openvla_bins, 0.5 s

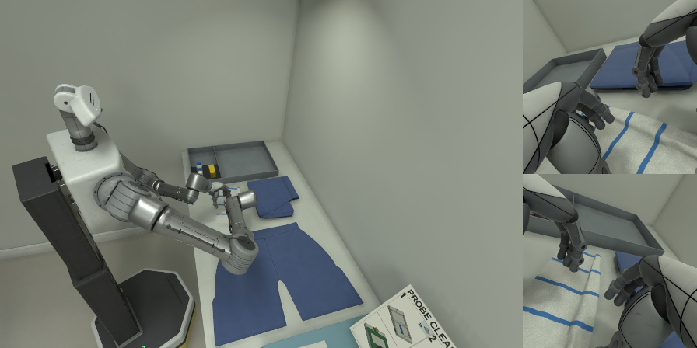R -104 176 1440, -25 68 69, 20 -66 72, 64, tips 12 10 134, 25 91 136, 6 90 135, -11 91 131. L -205 145 1466, 13 80 59, -56 55 -62, 73, tips 11 -6 133, 25 -95 135, 7 -95 135, -11 -96 131. Base. Camera 1159, 6 -76 -65

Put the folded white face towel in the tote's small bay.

128 128 128 128 128 128 157 128 128 128 128 128 128 128 128 128 128 128 128 128 128 128 128 128 128 179 128 128 128 128 128 128 128 128 128 128 128 128 144 47 182
